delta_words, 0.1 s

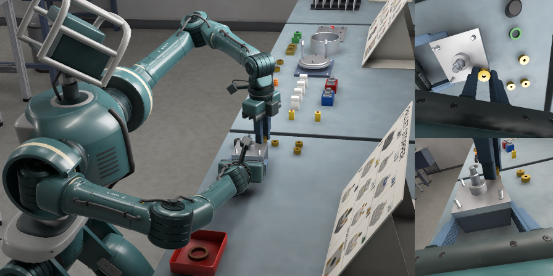R 47 916 1610, 22 29 93, 97 0 -23, 84. L 91 868 1662, 0 100 0, 66 0 75, 20. Base. Camera 943, -3 46 89, 100 7 0

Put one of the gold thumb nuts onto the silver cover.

R right 0 tipaway 0 close 10 L left 1 down 1 away 1 cw 29 close 20 B500500500
